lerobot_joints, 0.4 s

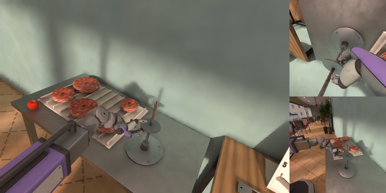R joints -26 88 72 -47 -48 -121, 748 177 193, 97 -23 9, 9 -3 -100, 30, tips 15 29 122, 24 74 123, 6 74 123, -9 31 74, -19 32 67. Torso joints 581. Base. Camera 301 -175 725, 63 54 -56, 73 -66 17
{"j1.pos": -25.7, "j2.pos": 88.5, "j3.pos": 72.2, "j4.pos": -46.8, "j5.pos": -47.7, "j6.pos": -121.4, "grip.pos": 33, "thumb_x.pos": 14.8, "thumb_y.pos": 29.1, "thumb_z.pos": 122.1, "index_x.pos": 23.6, "index_y.pos": 74.5, "index_z.pos": 122.8, "middle_x.pos": 5.9, "middle_y.pos": 74.3, "middle_z.pos": 123.3, "ring_x.pos": -8.6, "ring_y.pos": 30.7, "ring_z.pos": 73.8, "little_x.pos": -18.8, "little_y.pos": 32.1, "little_z.pos": 66.7, "t1.pos": 580.5, "forward.pos": 0.0, "left.pos": 0.0, "turn_left.pos": 0.0}

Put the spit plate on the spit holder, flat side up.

{"j1.pos": -24.6, "j2.pos": 81.4, "j3.pos": 91.1, "j4.pos": -41.1, "j5.pos": -45.9, "j6.pos": -121.9, "grip.pos": 28, "thumb_x.pos": 15.0, "thumb_y.pos": 29.2, "thumb_z.pos": 122.1, "index_x.pos": 23.6, "index_y.pos": 71.5, "index_z.pos": 122.8, "middle_x.pos": 6.6, "middle_y.pos": 69.7, "middle_z.pos": 122.4, "ring_x.pos": -8.6, "ring_y.pos": 31.7, "ring_z.pos": 76.8, "little_x.pos": -17.9, "little_y.pos": 32.5, "little_z.pos": 69.3, "t1.pos": 580.6, "forward.pos": -0.1, "left.pos": -0.1, "turn_left.pos": 0.0}
